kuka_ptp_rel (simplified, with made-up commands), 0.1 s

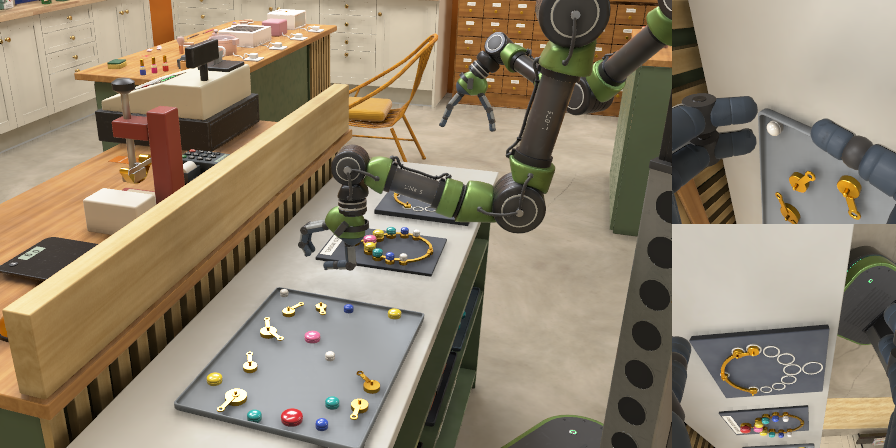R joints 9 37 69 36 -83 146, 700 -230 993, -14 22 -97, -84 -54 0, 126, tips 0 -75 146, 12 74 147, -12 74 147. L joints 41 3 103 -6 -110 -10, 432 534 886, 45 37 -81, -72 -39 -57, 32, tips 0 25 129, 12 -24 130, -12 -24 130. Torso joints 683. Base. Camera -712 1380 1608, 72 -57 -41, -62 -79 0

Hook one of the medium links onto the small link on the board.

L: PTP_REL {A1 1.13, A2 0.68, A3 -1.06, A4 -4.13, A5 1.38, A6 -5.71}
